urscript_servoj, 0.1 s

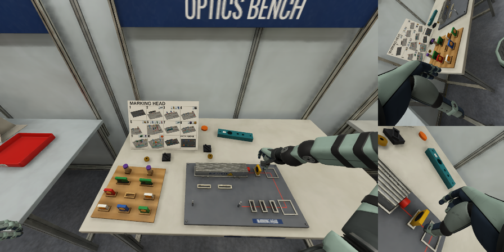R joints 158 50 -22 116 10 14 -40, 437 -458 104, 0 -1 -100, 96 -27 0, 34, tips 13 7 105, 13 71 105, 5 37 62, -8 34 55. L joints 86 102 108 96 83 -34 -144, 320 476 181, 0 0 -100, -57 82 0, 81, tips 13 10 103, 18 -89 104, 3 -90 105, -11 -90 102. Torso joints 777. Base. Head -13 40. Camera 135 -19 670, 74 -18 -65, -23 -97 0
servoj([2.7584, 0.8751, -0.3827, 2.0202, 0.1697, 0.2366, -0.6933]) # right
rq_move(147) # right
set_thumb([0.013, 0.007, 0.105]) # right
set_index([0.013, 0.071, 0.105]) # right
set_middle([0.005, 0.037, 0.062]) # right
set_ring([-0.008, 0.034, 0.055]) # right
servoj([1.5000, 1.7782, 1.8857, 1.6716, 1.4556, -0.5956, -2.5203]) # left
rq_move(0) # left
set_thumb([0.013, 0.010, 0.103]) # left
set_index([0.018, -0.089, 0.104]) # left
set_middle([0.003, -0.090, 0.105]) # left
set_ring([-0.011, -0.090, 0.102]) # left
set_torso([0.777])
set_base([0.000, 0.000, 0.0000])
set_head([-0.2342, 0.7008])

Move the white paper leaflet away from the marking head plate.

servoj([2.7570, 0.8750, -0.3806, 2.0198, 0.1706, 0.2368, -0.6927]) # right
set_thumb([0.013, 0.006, 0.105]) # right
servoj([1.4993, 1.7771, 1.8855, 1.6693, 1.4557, -0.5955, -2.5215]) # left
set_base([0.000, 0.000, 0.0026])
